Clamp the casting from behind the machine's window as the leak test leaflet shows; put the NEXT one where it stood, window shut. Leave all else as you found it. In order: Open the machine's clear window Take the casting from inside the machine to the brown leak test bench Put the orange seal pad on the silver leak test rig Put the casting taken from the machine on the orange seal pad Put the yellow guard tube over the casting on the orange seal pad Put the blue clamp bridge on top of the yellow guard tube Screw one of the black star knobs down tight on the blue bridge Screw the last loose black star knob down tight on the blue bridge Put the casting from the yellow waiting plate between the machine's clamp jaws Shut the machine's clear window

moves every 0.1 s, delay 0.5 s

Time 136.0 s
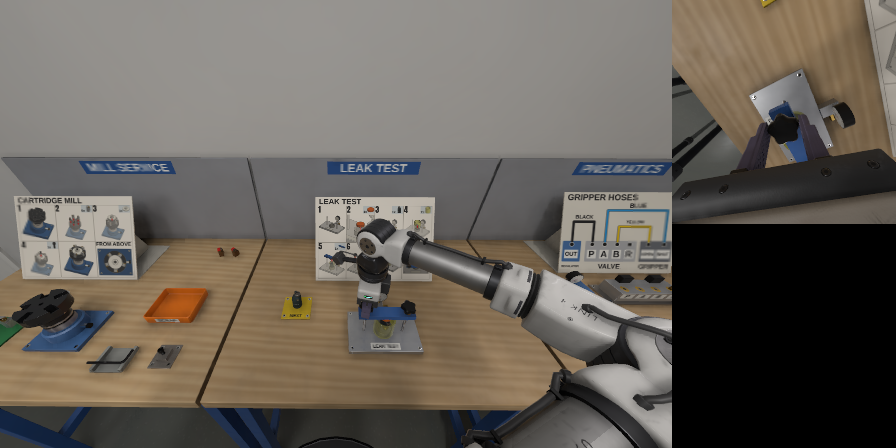C535 R520631339500600499522501598038e583565274 E500534

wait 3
R500500500500498500500
R501499500501480500500
R501498500501457500500e502508499
R501498500501442500500
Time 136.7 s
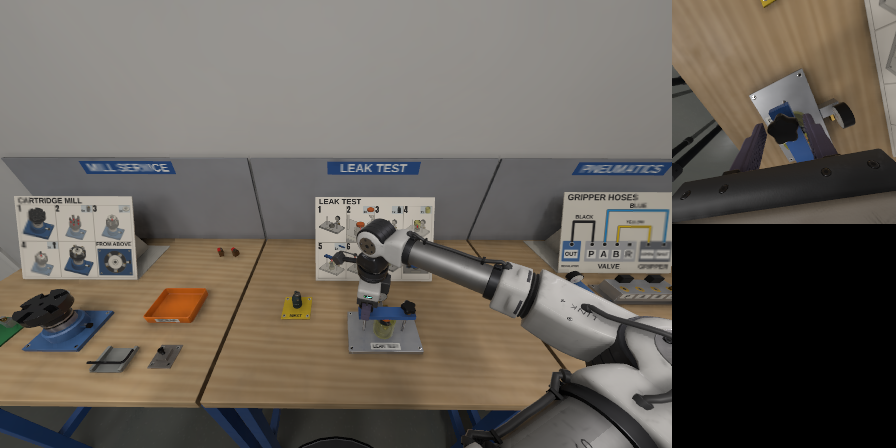C535 R520631339500600499522501598050e583565274 E500534

R500499501501438500500e501511502
R500500501501437499500
R500500501501437499500e500509503
R500500501501437499500
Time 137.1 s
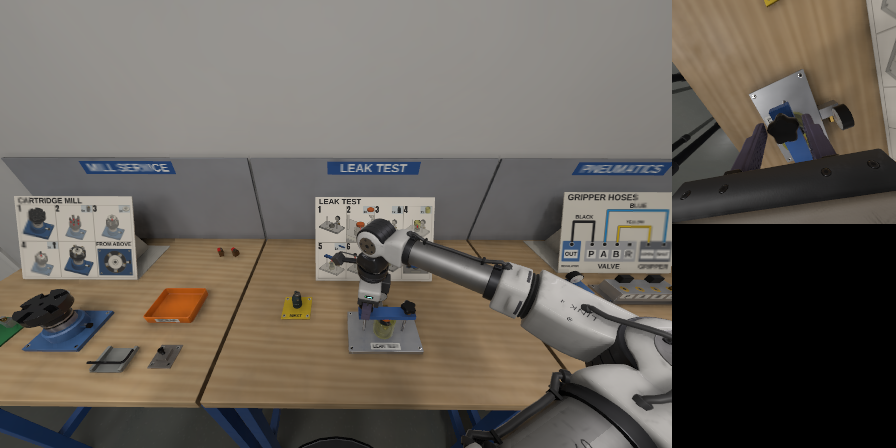C535 R521630339500600500512500599047e584565274 E500534

R499501501501438500500e501509501
R499501500501438500500
R500500500501438499500
R499500500501437499500e499509504
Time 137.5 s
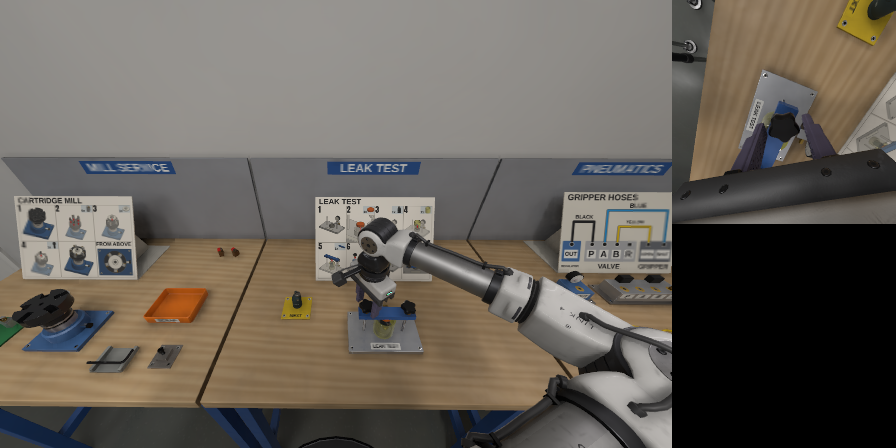C535 R521630339499600500434500575047e584570274 E500534

R499500500501437499500
R500501500501437499500e500506501
R500501500501438499500
R500500499501438499500e499506502
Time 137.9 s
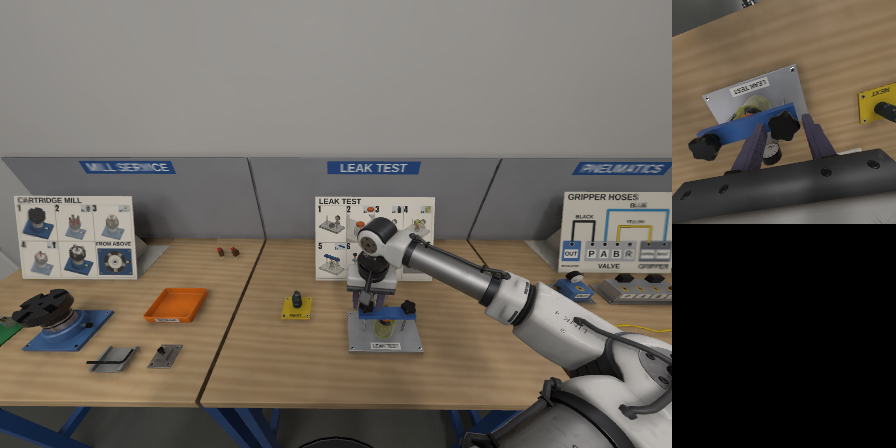C535 R521630339499600500400499496047e585574275 E500534

R500500499501437500500
R500500499501437500500e499506501
R500500500501438499500
R500500500501438499500e499504502
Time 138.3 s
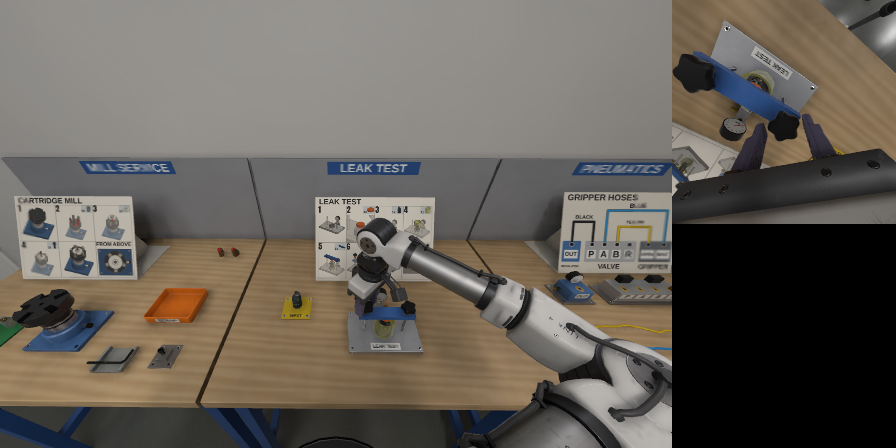C535 R520630339499600500440500420047e585578276 E500534

R500500500501437500500
R501501500501437500500e500504500
R501501500501438499500
R500500500501438499500
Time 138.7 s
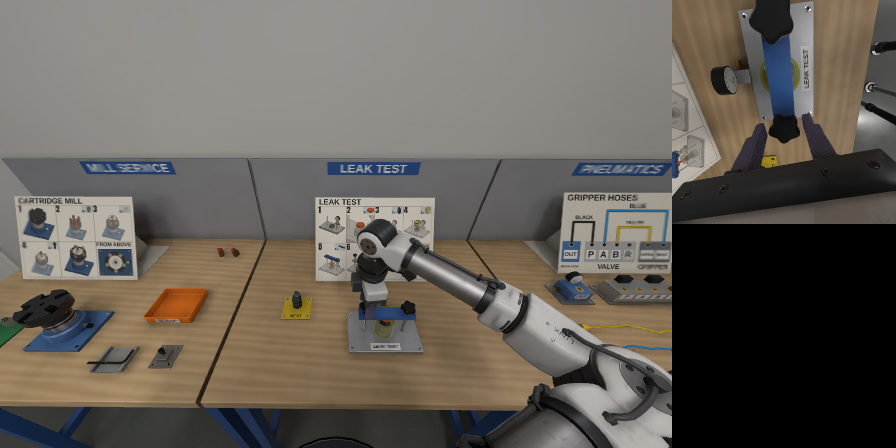C535 R520631339499600500524500403047e585582276 E500534

R500500500501439500483e500504500
R500500500501457500500
R500500500500481500500
R500500500500496500500
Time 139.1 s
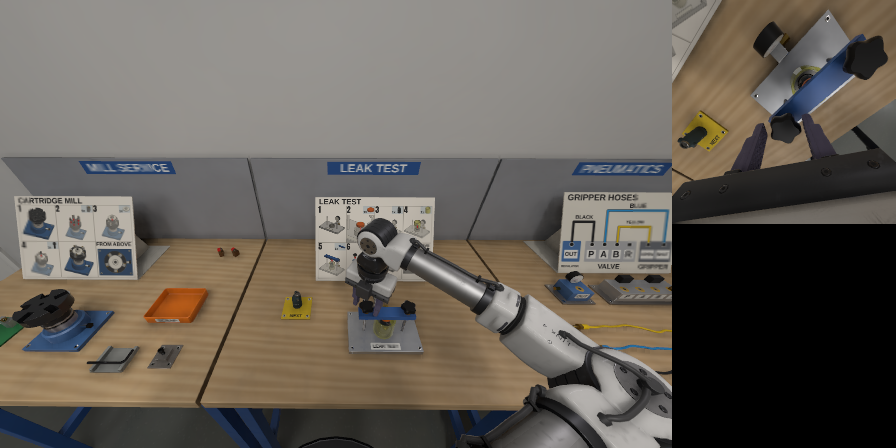C535 R520630339499600500590501457047e585584276 E500534

R500500500500501500500
R500500500500520500500
R500500500499544500500
R500500500499559500490e501496499
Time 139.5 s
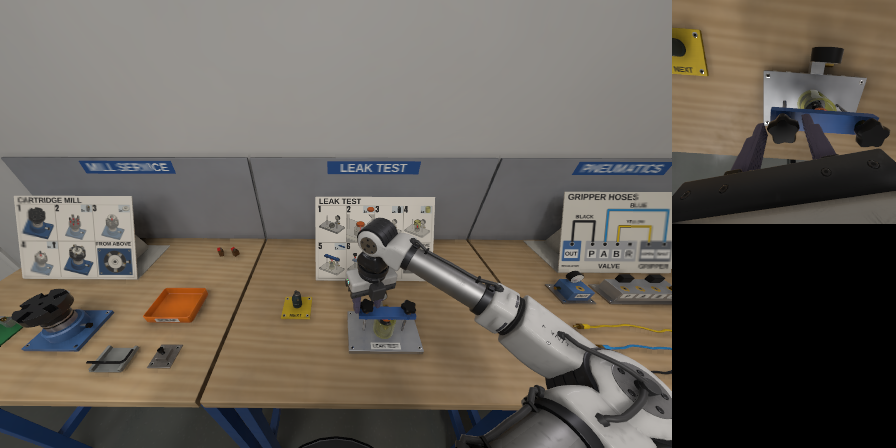C535 R520630339499600500594501534041e585585276 E500534

R500500500499562501500
R500500500499562501500e500493500
R500500500499563501500
R500500500499563501500e501493498
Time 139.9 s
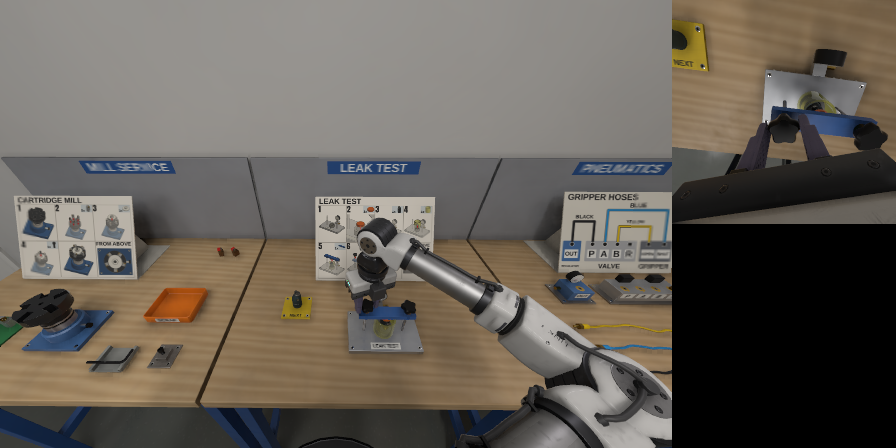C535 R520630339500600500596501529038e585585277 E500534

R499500500499563501500
R499500500499563502500e499493500
R499500501499562502500
R499500501499562501500e500494500
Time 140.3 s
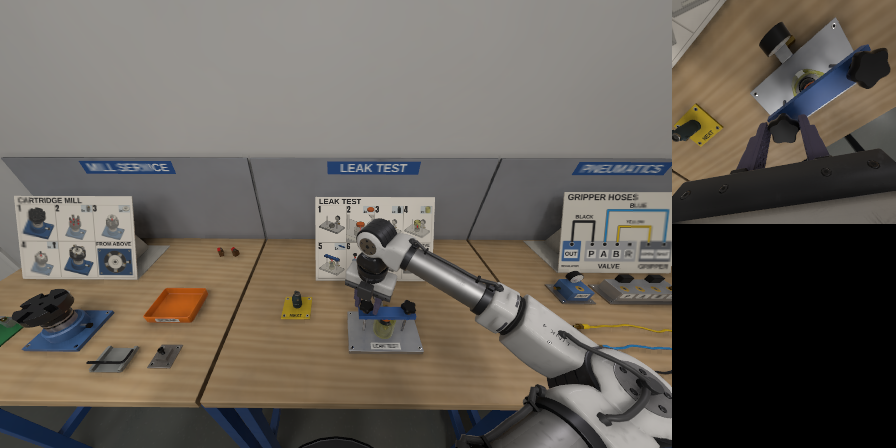C535 R520630339500600500585500447038e585583276 E500534

R499500501499563501500e501493498
R499500501499563501500
R499500501499563502500e499493500
R499500501499562502500
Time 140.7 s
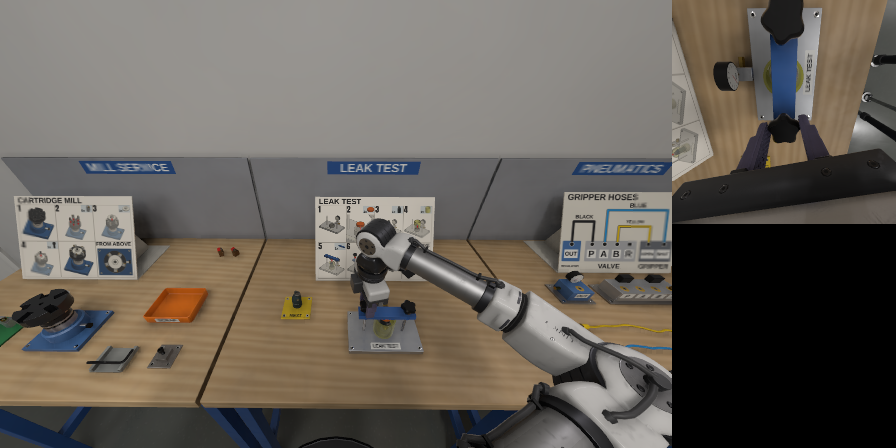C535 R520631339500600500512500401038e585581276 E500534

R499500501498562502500e499492501
R499500501499563502500
R499500501499563503500e500491497
R499500502500563503500
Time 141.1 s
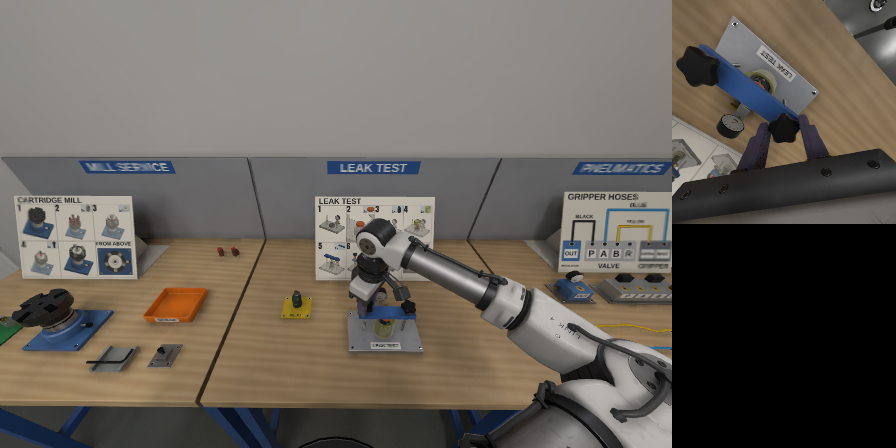C535 R521630339501600500431501428038e585577276 E500534

R500500502500563503500
R500500502500563502500e500494498
R500500501500563502500e500490496
R500500501501563502500
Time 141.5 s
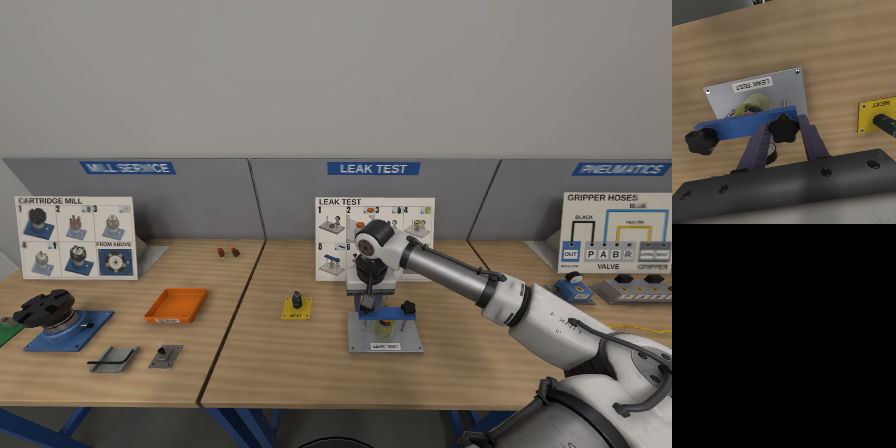C535 R520631339502600500400502508038e584574276 E500534

R500500501500561501514e499489497
R500500501500542501509
R500500501501519501500
hold
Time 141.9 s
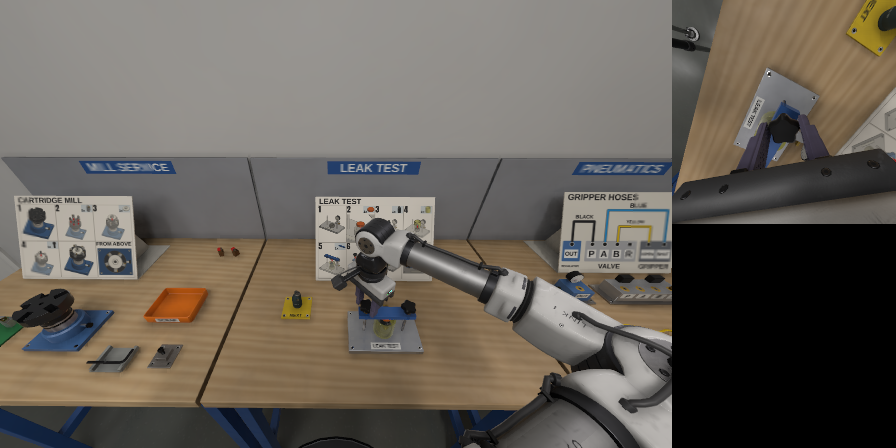C535 R520631339501600499443501582038e584570276 E500534

hold
hold
R500500500500498500500
R500500500500480499500
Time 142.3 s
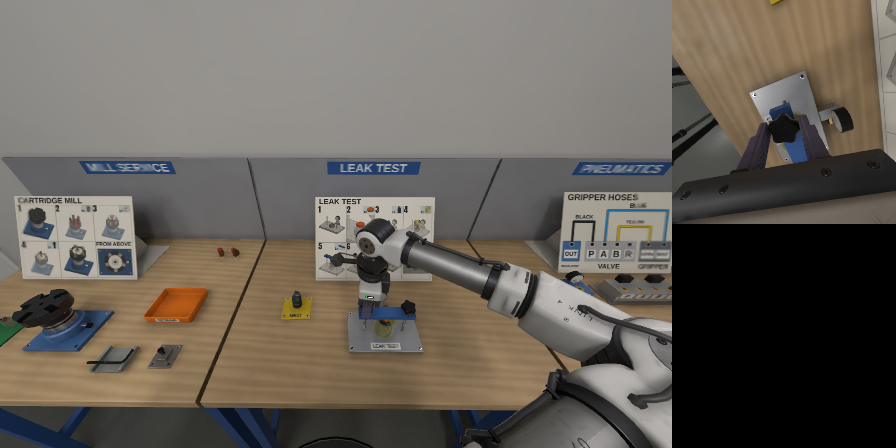C535 R520631339500600499518501598044e583566275 E500534

R500500500501457499500e501507501
R500500500501442500500
R500500500501438500500e502511500
R500501500501437499500
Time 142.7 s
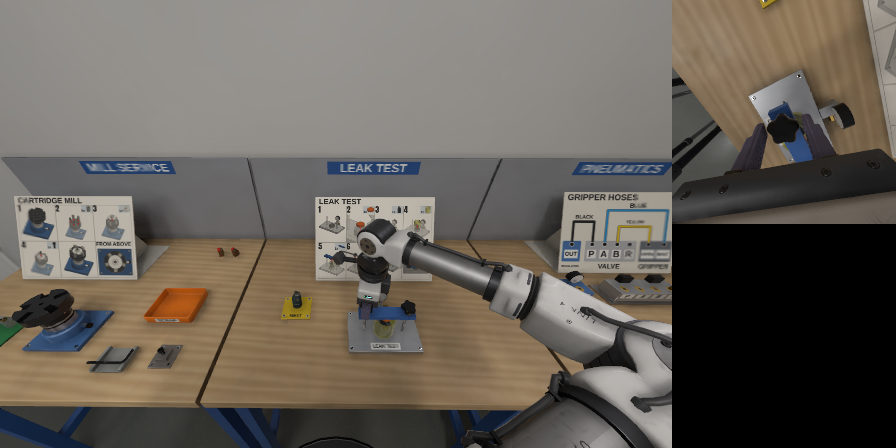C535 R520631339499600500522500598047e584566274 E500534

R500500500501437499500e501508501
R500500500500437499500
R500500500501438499500
R500500500501438499500e501510501
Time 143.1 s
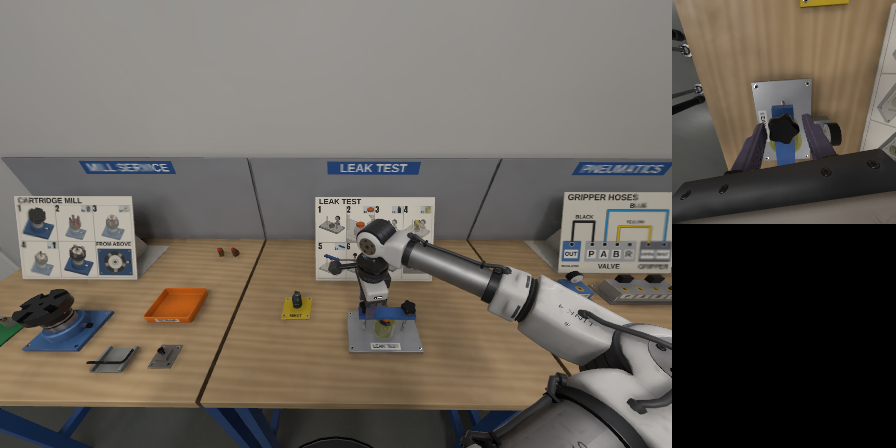C535 R520631339500600500472500596047e584569274 E500534

R500500500501438500500
R500500500500437500500e501506500
R500501500501437499500
R500500500501437499500e501505500
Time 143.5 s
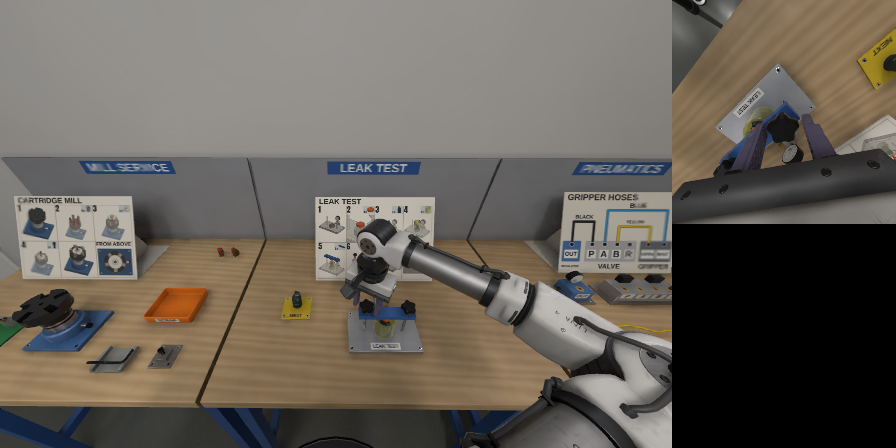C535 R520631339499600500408500539047e585573275 E500534

R500500500501438499500
R501500500501438499500e499505502
R500500500501437500500
R500500500501437500500e500505500
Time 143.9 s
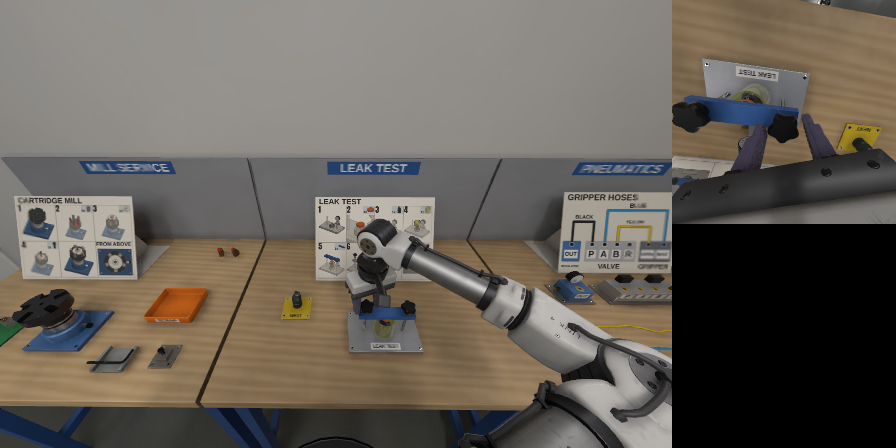C535 R520631339499600500411499454047e585577275 E500534

R500500500501438499500
R500500500501438499500e500505501
R500500500501437500500
R500500500501437500500e500504500
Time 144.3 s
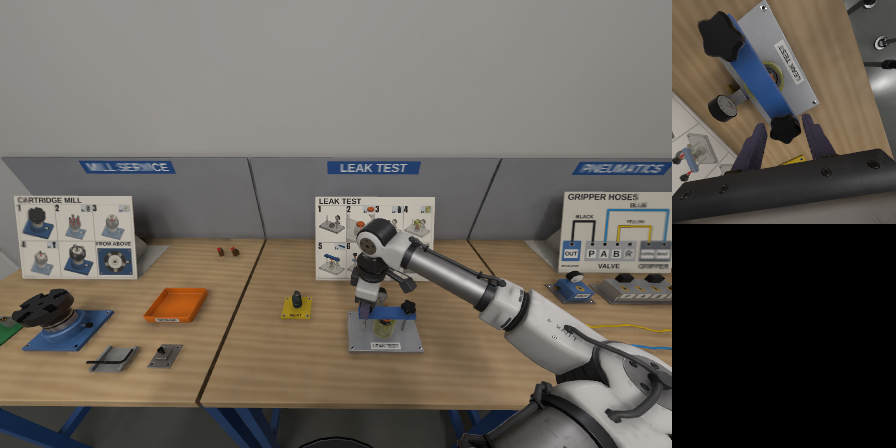C535 R520631339500600500480500402047e585580276 E500534

R500500500501438499500
R500500500501438499500e499503502
R500500500501439500483
R500500500501457500500
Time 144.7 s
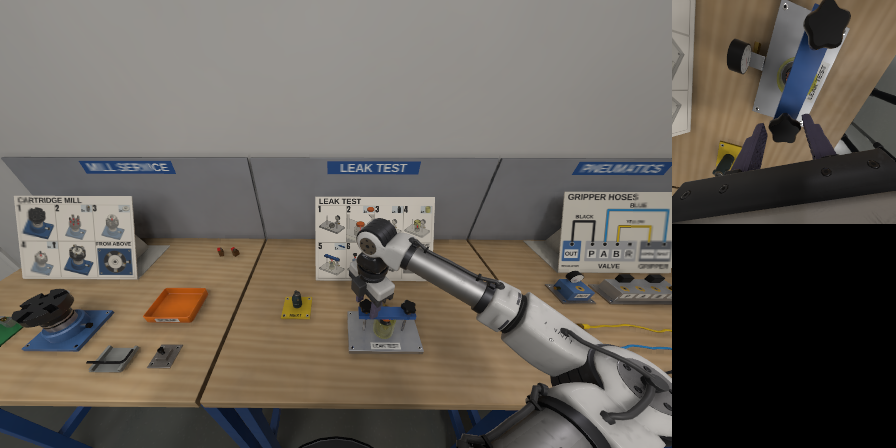C535 R520631339500600500563500422047e585583276 E500534

R500500500500481500500e500498500
R500500500500496500500
hold
hold
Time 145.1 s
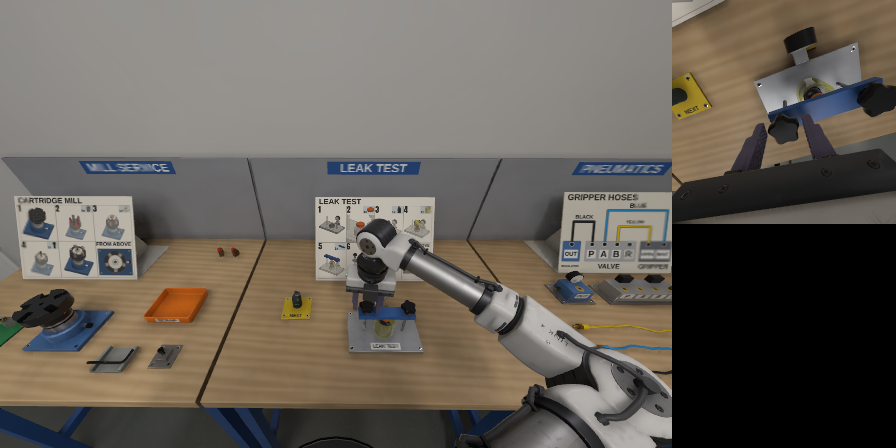C535 R520631339500600500600500500047e585585277 E500534

hold
R501500500500525500500
R501500500499549500500
R501501500499562500500e500496500
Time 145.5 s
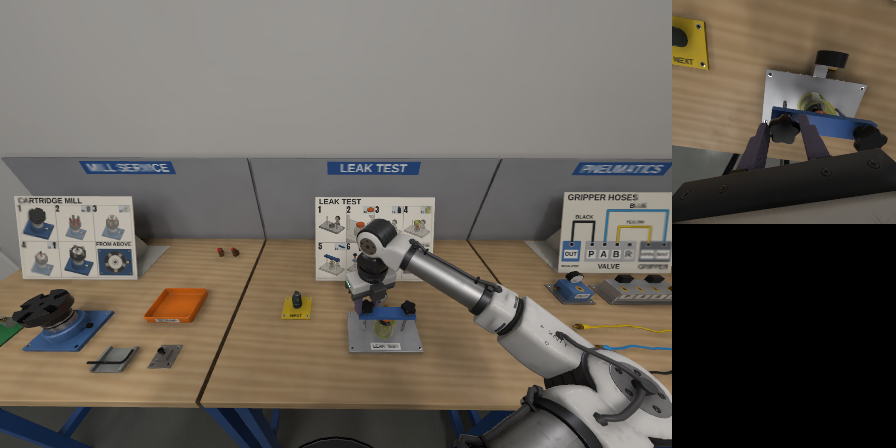C535 R520631339499600500593501538039e585585277 E500534

R500501500499562500500
R500501500499563501500e500493500
R500501500499563501500
R500501500499563501500e501494498
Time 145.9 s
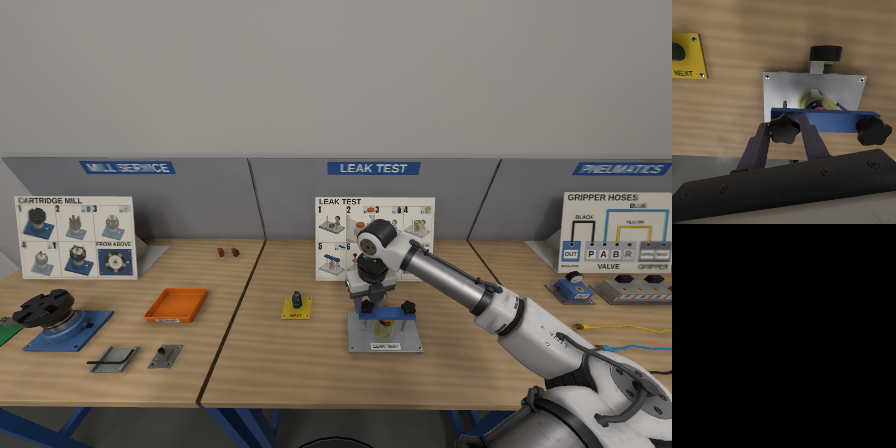C535 R520631339499600500599501516039e585585276 E500534

R500501500499562501500
R499501500499562502500e499494500
R499501501499563501500
R499501501499563501500
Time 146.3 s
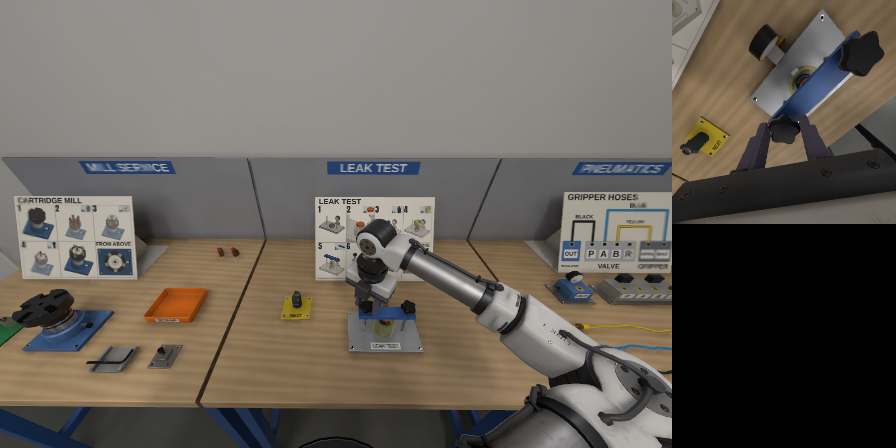C535 R521631339500600500575500434039e585584276 E500534

R499501501499563501500e500495500
R499501501499562502500
R499501502499562502500e500491499
R499501502499563502500
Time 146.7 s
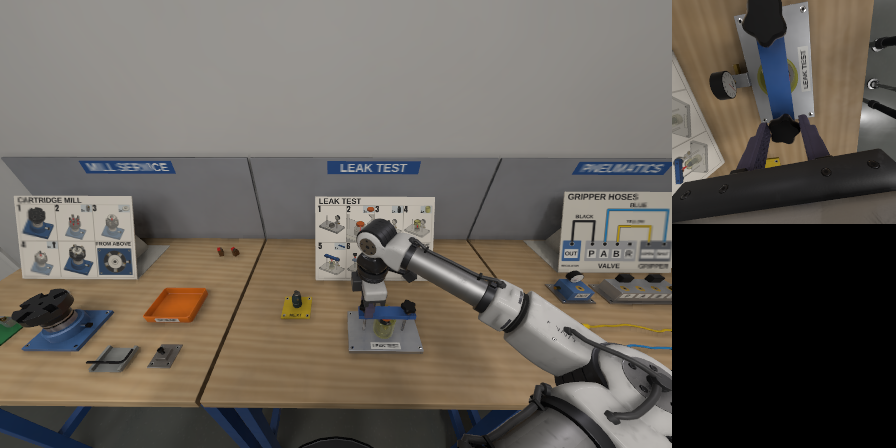C535 R521631339500600500497500400039e585581276 E500534

R499501502499563502500
R499501502499563503500e499494500
R500501502499563503500
R500501502500563502500e500493498
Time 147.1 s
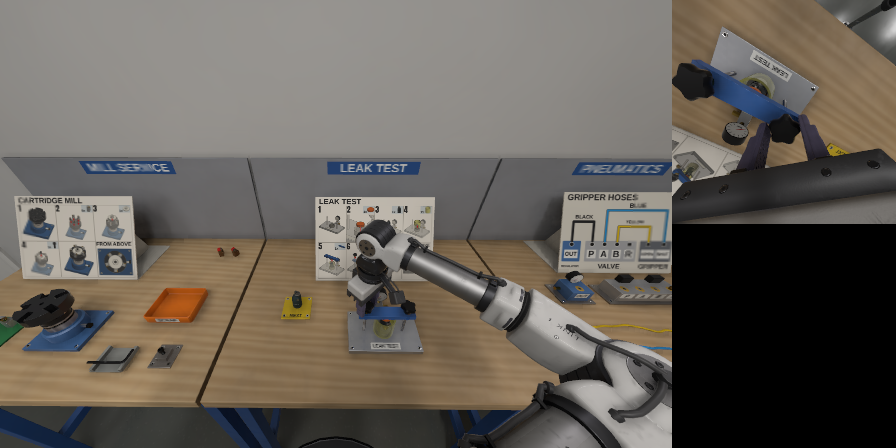C535 R521631339501600501421501439039e585578276 E500534

R500501502500563502500
R500501502500563502500e500492497
R500501502501563502500
R501501502501562501500e500488495
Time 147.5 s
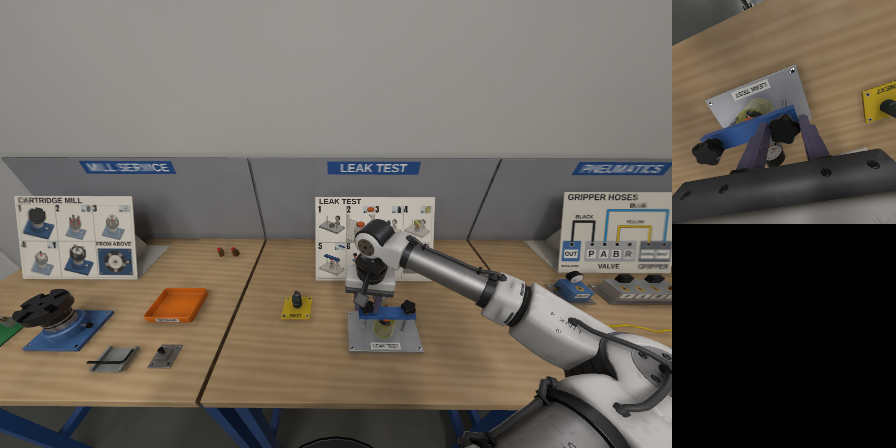C535 R520631338501600499403501523039e584575276 E500534

R501501502500558501515
R501501501500538501509
R501500501501516500500
hold
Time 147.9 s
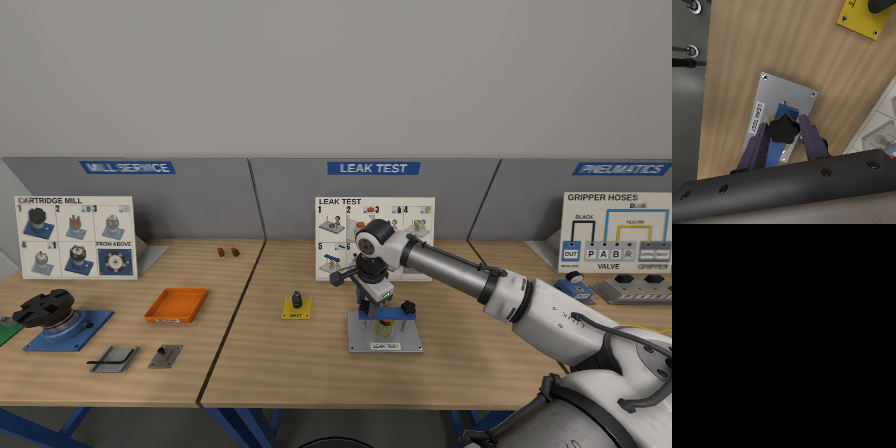C535 R520631339500600499456501590039e584571276 E500534

hold
hold
R500500500500496500500
R500500500500475500500
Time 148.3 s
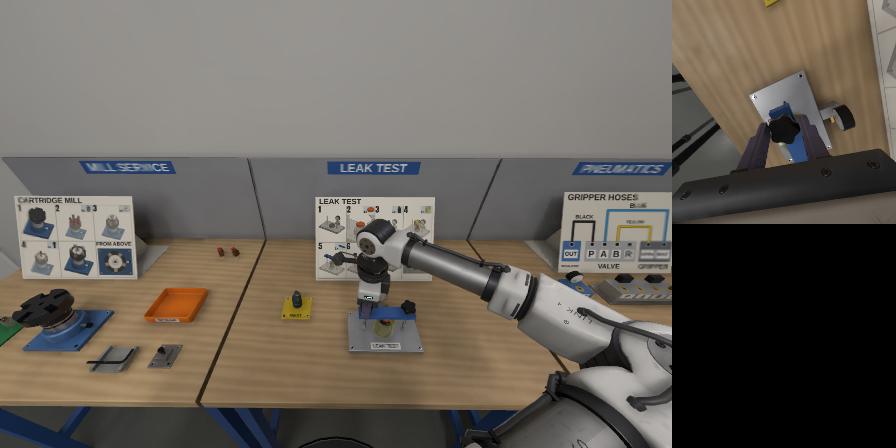C535 R520631339500600499521501598040e584567275 E500534

R500500500500453500500e501510502
R500501500501440500500e501510501
R500501500501438500500
R500500500501437500500e501508500
R500500500501437499500
